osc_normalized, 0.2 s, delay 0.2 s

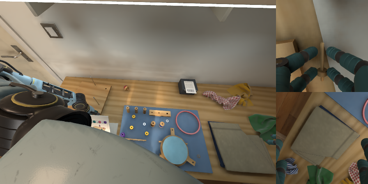R 378 -440 323, 0 0 -100, 50 87 0, 112, tips 19 -66 131, 19 66 131, -19 66 131, -19 -66 131. L 166 426 38, -10 -2 -99, -98 -19 10, 12, tips 19 14 131, 19 -14 131, -19 -15 131, -19 15 131. Base. Head 29 57. Camera 113 33 748, 47 26 -84, 48 -88 0

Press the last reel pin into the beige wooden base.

[0.000, 0.000, 0.000, 0.000, 0.000, 0.000, -1.00, 0.000, 0.000, 0.000, 0.000, 0.000, 0.000, 0.000, 0.000, 0.000, 0.000, 0.000, 0.000, 0.010, -0.003, 0.053, 0.000, 0.000, 0.000, 0.78, 0.000, 0.000, 0.000, 0.000, 0.000, 0.000, 0.000, 0.000, 0.000, 0.000, 0.000, 0.000, 0.000, 0.000, 0.000, 0.000, 0.000]
